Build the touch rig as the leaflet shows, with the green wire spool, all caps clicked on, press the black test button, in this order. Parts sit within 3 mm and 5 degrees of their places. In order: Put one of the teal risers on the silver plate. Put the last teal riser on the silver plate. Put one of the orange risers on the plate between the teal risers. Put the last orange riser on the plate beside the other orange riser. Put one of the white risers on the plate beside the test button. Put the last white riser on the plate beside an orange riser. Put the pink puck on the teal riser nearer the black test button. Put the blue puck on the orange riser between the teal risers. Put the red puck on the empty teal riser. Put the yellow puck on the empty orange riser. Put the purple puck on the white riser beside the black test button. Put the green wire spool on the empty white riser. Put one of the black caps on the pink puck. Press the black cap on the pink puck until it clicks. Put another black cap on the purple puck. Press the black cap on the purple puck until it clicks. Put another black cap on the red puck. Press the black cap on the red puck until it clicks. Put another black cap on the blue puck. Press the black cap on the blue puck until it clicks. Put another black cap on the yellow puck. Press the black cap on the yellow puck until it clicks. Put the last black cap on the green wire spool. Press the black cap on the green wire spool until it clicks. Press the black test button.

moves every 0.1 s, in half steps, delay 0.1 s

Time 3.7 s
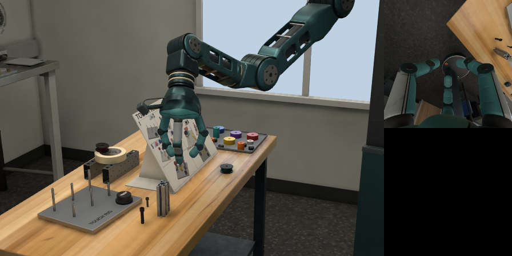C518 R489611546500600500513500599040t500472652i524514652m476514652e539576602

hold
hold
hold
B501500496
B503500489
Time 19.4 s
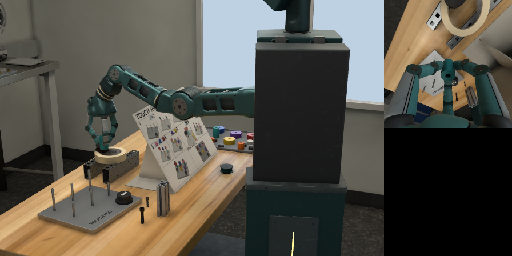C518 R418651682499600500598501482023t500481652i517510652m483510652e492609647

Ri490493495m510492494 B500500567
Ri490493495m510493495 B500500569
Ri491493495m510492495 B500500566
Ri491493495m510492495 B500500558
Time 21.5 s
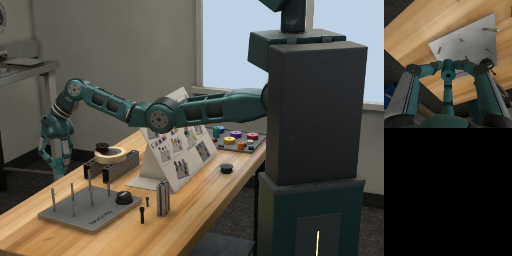C518 R395652635500600500599500511023t500481652i517510652m482510652e475610622

R538518587499516498500i491493495m509492495
R540520590500518500500i491493495m509492495
R541520587500518500500i491493495m509492495
R539516584500516500500i491493495m509492495
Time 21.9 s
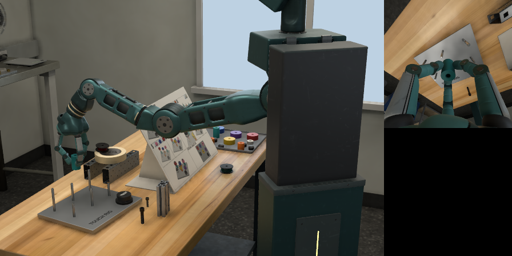C518 R403656654500600500600500499023t500481652i517510652m482510652e479617630

R530516566503512501500i491493495m509492495
R520520542502508499500i491493495m509492495
R510514520i491493495m509492495
Rt500508497i491493495m509492495
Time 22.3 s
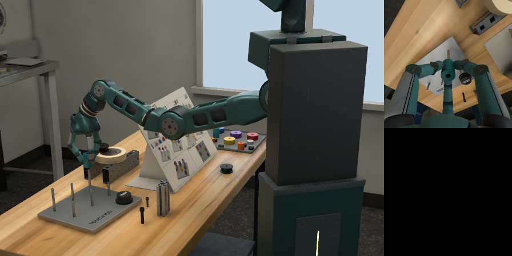C518 R409660666500600500600500491023t500481652i517510652m482510652e483621637

R500500500501500502500i491493495m509492495
Ri491493495m509492495
Ri491493496m509492495
Ri492493496m509492495
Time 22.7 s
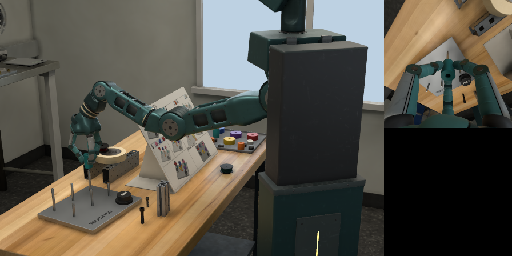C518 R409661667500600500600500491023t500481652i517510652m482510652e484622637

R498506501i492493496m509491495
R498512501i491493495m509492495
R498518501i491493495m509492495
R500524500i491493495m509491495
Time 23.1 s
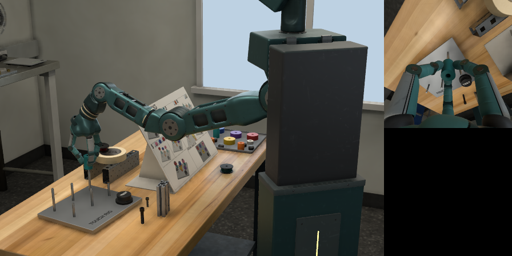C518 R409662667500600500600500491023t500481652i517510652m483510652e484622637

R502538499i491493495m509491495
R500552500i491493495m509491495
R500560500i492493495m509491495
R500562500t500507497i493494496m508493496
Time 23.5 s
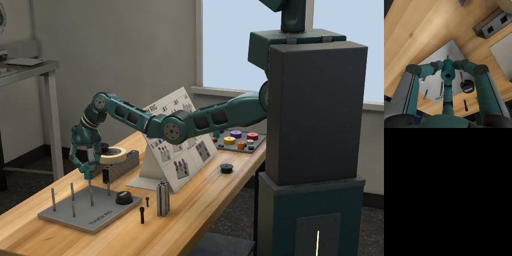C518 R409672667500600500600500491023t500481652i517510652m482510652e485625637

R500552500t500503499i497498499m503497499
R500536500t500499500i500500501m499500500
R500518500t500499500i501500500
R500506500t500498500i501501500m499501500
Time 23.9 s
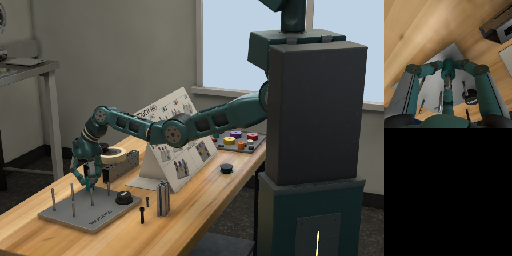C518 R409681667500600500600500491025t500480652i518510652m482511652e486627636

Rt500498499i502501499m498501499
Rt500496500i504502500m496502500
Rt500495500i505503500m496503500
hold
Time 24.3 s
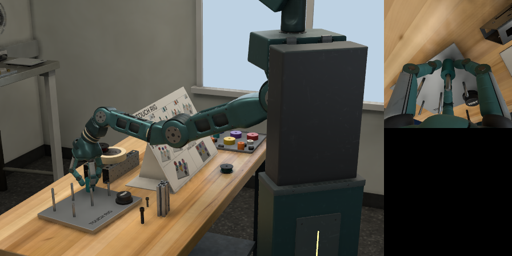C518 R409682667500600500600500491032t500476652i521512652m479512652e486627636

R502492499t500497500
R500470500
R500444500
R503414501
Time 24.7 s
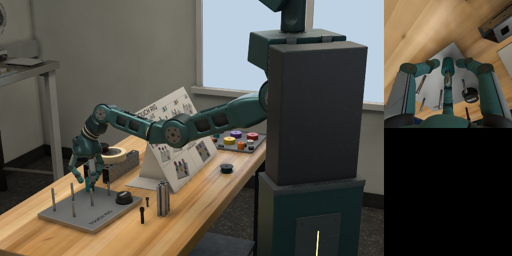C518 R409678667500600500600500491039t500472652i524514652m476514652e486627636

R507396503
R510388505
R513390506
R512390504499498498500
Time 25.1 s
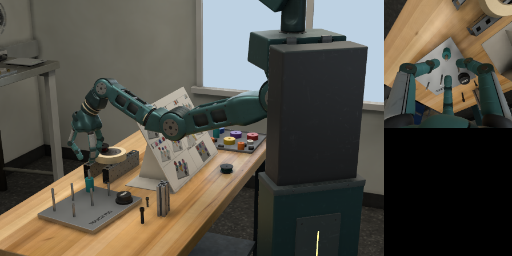C518 R410656667499600501600501491039t500472652i524514652m476514652e484622638

R512388504
R512388504
R514388503500498500500
R515392502
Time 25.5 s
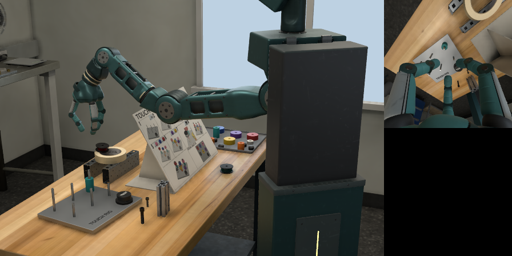C518 R413631668499600500600501492039t500472652i524514652m476514652e481610641

R514404501
R512426500
R508452502
R504478502
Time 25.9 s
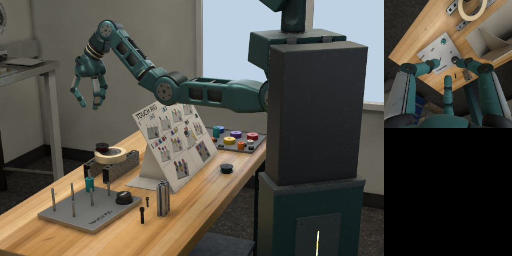C518 R416613669499600500600501492039t500472652i524514652m476514652e480596643

hold
hold
hold
B500500492
B500500476
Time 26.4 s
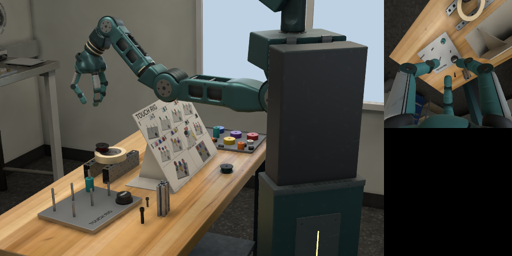C518 R416611669500600500600501492039t500472652i524514652m476514652e480593643

B500500458
R503500505 B500500445
B500500439
B500500440
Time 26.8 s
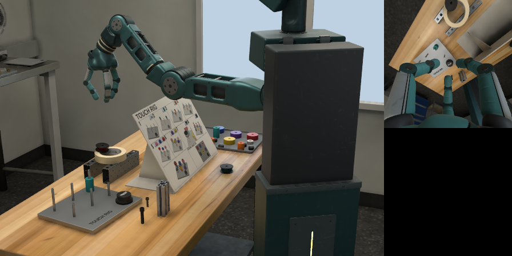C518 R426611684500600500598500482039t500472652i524514652m476514652e487593651

R502498499 B500500449
B500500463
R497500497 B500500482
B505500493
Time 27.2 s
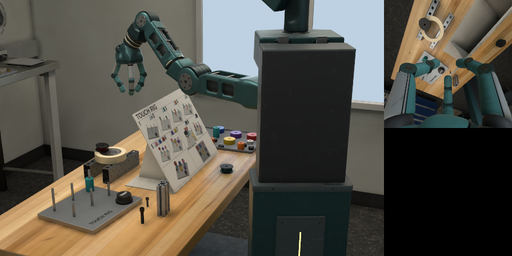C518 R444611704499600500594501467039t500472652i524514652m476514652e499594662

R496500496 B515500490
B527500480
R503504511 B538499469
R506504514 B548498461
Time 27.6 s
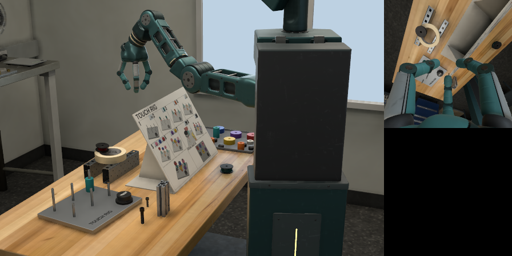C518 R448611712500600501593501463039t500472652i524514652m476514652e502594670

B556498455
R503500502 B561497452
R502500501 B563497448
B564497449
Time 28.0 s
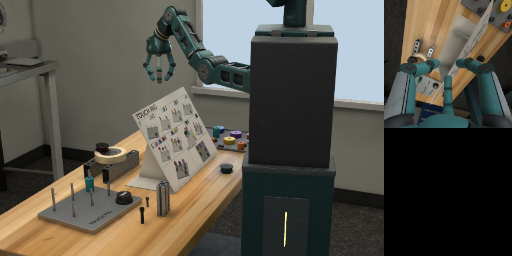C518 R469611751500600500587500451039t500472652i524514652m476514652e516594700

B563497451
B558497453
B551498459
B543498467
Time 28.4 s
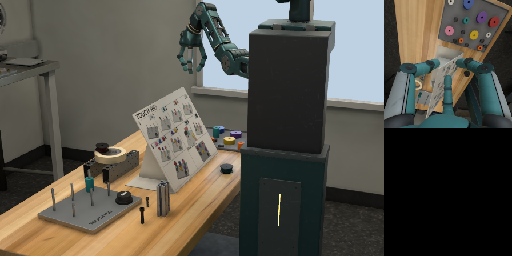C518 R499612791500600500579500438039t500472652i524514652m476514652e538593733

B532499475
B520499484
R494498493 B508500494
hold
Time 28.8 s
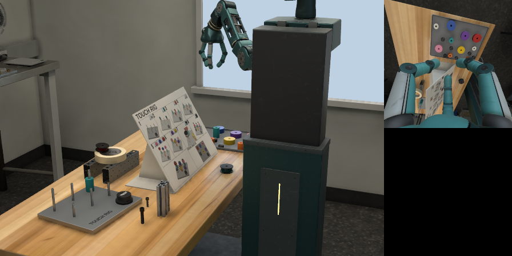C518 R518612810499600500573500432039t500472652i524514652m476514652e551593748

hold
hold
hold
hold
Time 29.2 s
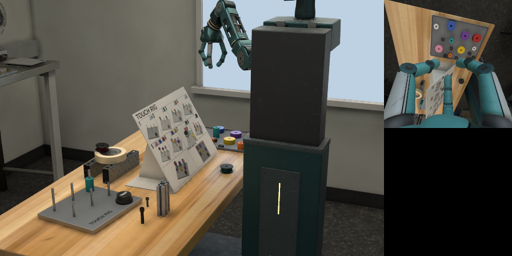C518 R516611809500600501573501432039t500472652i524514652m476514652e551593749

hold
hold
R499498497
hold
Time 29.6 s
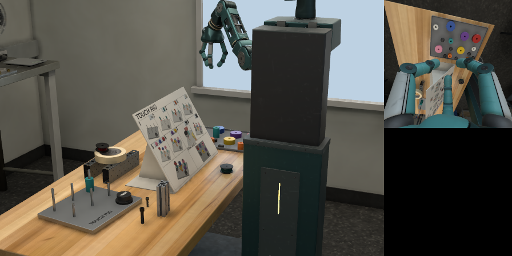C518 R517611809500600500573500432039t500472652i524514652m476514652e551594749

R502504501
R502518501
R502536501
R504562501
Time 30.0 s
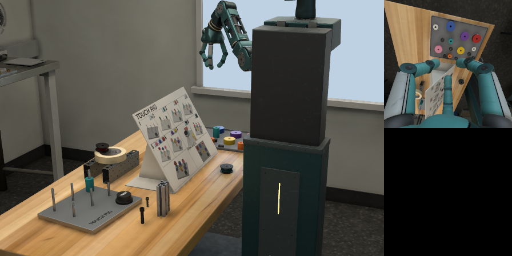C518 R517613809500600500573501432039t500472652i524514652m476514652e551595749

R507584503500498500500
R507594503
R508596501
R509596499502498501500
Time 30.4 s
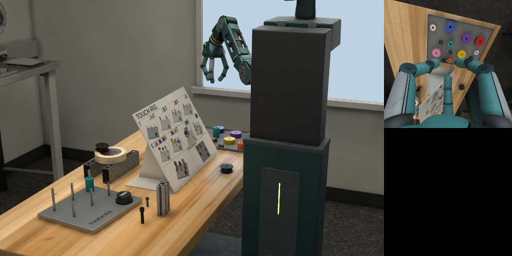C518 R518629810500600500574501433039t500472652i524514652m476514652e553609747

R509596499
R508596501
R508596501500498500500
R508594501
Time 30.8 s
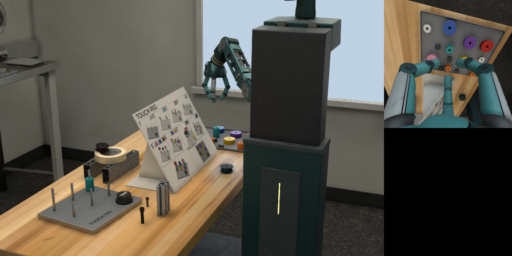C518 R520650810500600501574501433039t500472652i524514652m476514652e556624743

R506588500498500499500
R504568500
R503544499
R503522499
